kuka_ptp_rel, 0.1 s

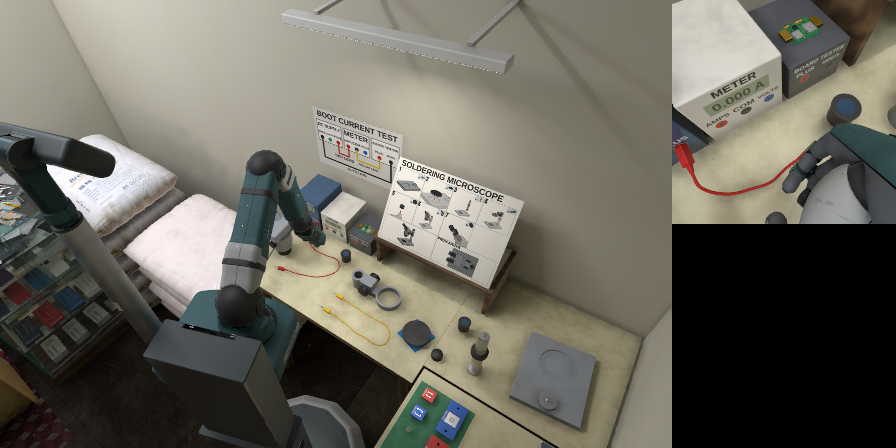R joints -3 53 110 -5 96, 586 62 920, 31 62 -73, 18 -79 -59, 12, tips 17 28 106, 17 66 108, 6 43 75. Torso joints 809. Base. Camera -416 -466 2156, 64 26 -72, 28 -95 -9

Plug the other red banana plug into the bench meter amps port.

PTP_REL {A1 -0.13, A2 -0.11, A3 1.05, A4 -1.79, A5 -3.28}
GRIP(12.0)
